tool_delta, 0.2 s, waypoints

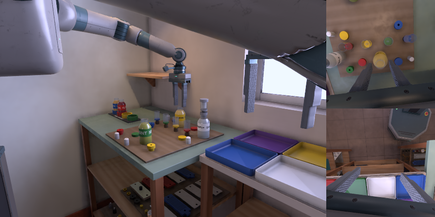R 242 122 440, 0 100 0, -43 0 90, 128. L 85 236 1104, 0 100 0, -61 0 79, 54. Base. Camera 374, -1 23 97, 100 3 0

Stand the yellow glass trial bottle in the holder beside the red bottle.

R500500500 L501501519500500500500 B500500500
